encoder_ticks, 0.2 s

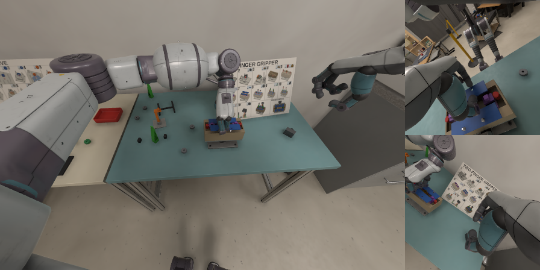R joints 124 77 -84 125 84 -67 25, 614 -297 300, 0 0 -100, 90 43 0, 13, tips 24 34 133, 26 82 135, 9 54 93. L joints 109 28 -90 92 122 -94 -101, 610 10 120, -2 -2 -100, 96 27 -2, 14, tips 24 -33 134, 27 -79 136, 8 -56 79. Torso joints 458. Base. Head 11 51. Camera 202 14 561, 62 12 -77, 18 -98 0
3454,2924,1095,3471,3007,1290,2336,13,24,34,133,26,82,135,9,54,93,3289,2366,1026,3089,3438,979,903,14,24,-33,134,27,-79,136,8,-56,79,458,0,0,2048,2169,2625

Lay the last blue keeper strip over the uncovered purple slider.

3454,2924,1095,3471,3007,1290,2337,14,24,34,133,25,82,135,9,54,93,3288,2370,1025,3095,3432,989,912,0,25,-41,131,27,-71,132,8,-56,78,458,0,0,2048,2169,2625
